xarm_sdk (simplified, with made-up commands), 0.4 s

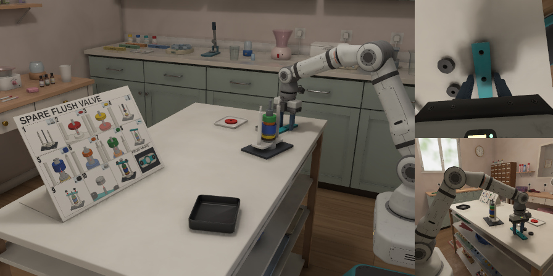R 556 -258 15, 0 0 -100, -92 39 0, 42. Base. Camera 261 1426 597, 34 -87 -35, -93 -36 0
arm.set_servo_cartesian([556.1, -258.1, 14.9, 179.9, -0.1, -113.2])
arm.set_gripper_position(327)
base.move(0.0, 0.0, 0.0)

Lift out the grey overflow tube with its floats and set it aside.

arm.set_servo_cartesian([556.2, -258.1, 31.7, 180.0, -0.1, -113.2])
